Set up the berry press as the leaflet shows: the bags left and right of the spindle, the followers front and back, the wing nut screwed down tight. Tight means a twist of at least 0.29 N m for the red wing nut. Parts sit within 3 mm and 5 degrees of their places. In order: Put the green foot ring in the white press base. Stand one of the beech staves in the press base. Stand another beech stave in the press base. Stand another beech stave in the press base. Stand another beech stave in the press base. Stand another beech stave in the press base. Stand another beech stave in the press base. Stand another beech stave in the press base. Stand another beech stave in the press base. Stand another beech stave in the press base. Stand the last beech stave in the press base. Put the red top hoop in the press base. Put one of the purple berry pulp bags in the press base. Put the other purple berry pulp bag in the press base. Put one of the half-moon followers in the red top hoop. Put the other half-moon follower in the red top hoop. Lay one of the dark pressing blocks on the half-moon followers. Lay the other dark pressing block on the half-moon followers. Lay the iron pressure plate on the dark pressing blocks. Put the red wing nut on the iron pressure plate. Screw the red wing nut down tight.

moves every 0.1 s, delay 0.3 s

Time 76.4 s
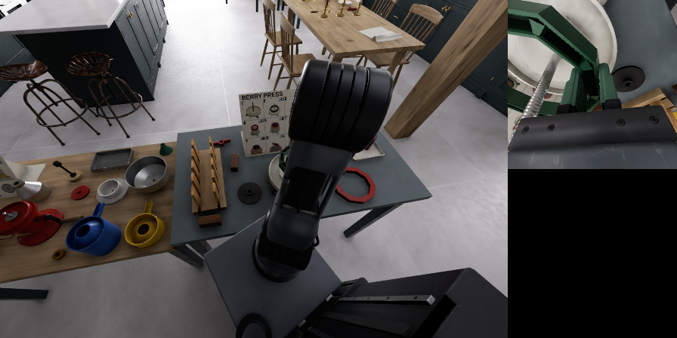C555 R541656348501600501457501410019e525537297

R499510500
hold
hold
R500499500
hold
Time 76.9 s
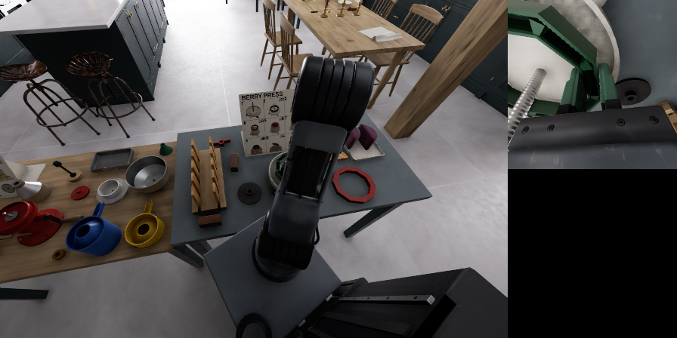C555 R539668348501600502457502410019e528542311

hold
R501499500504499499500
R501500500506498498500
R501502500505498498500
R501503500504499498500
R501504501
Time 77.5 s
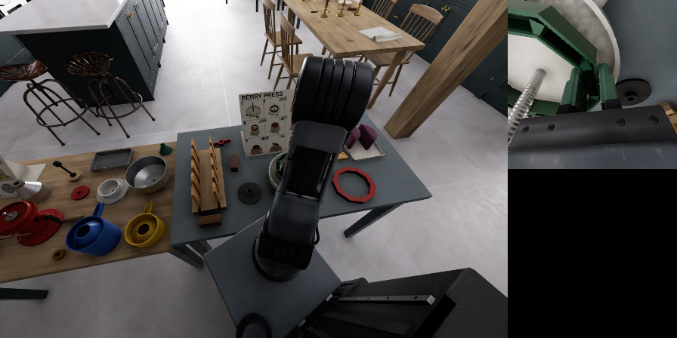C555 R539669348501600503458504409019e528542311

R500504501
R500504500
R500503500
R500504500
R500504500
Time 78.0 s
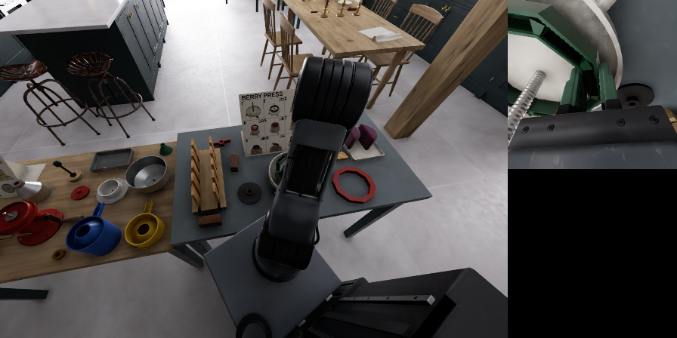C555 R539671348503600508460509409020e529543313

R500504500
R500503500
R500502500
hold
hold
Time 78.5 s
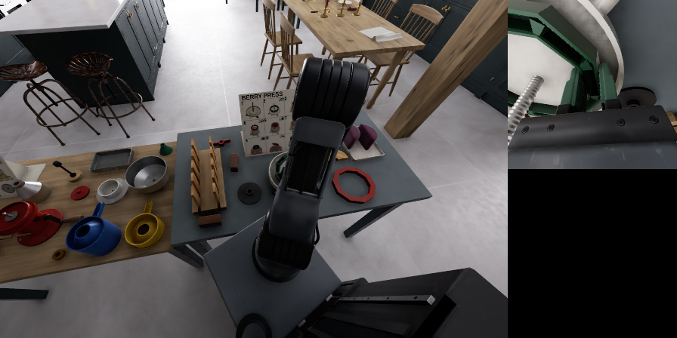C555 R539674348503600508459509409020e530545315

R500499500
hold
hold
hold
R500500500500500500515
R500500500500500500508
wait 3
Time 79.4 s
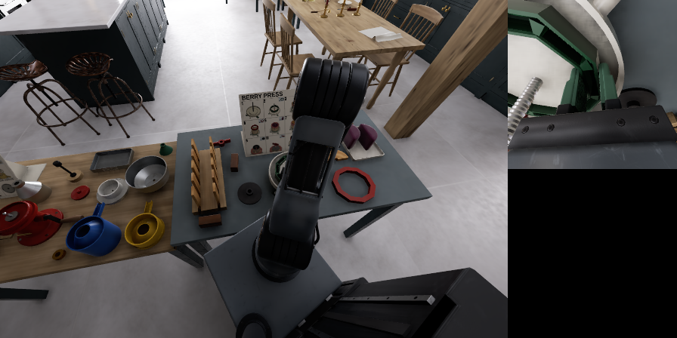C555 R539675348503600508459508409019e530545316

hold
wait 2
R500490500
R499479500
R495469500500502500500
R488462501499504500500
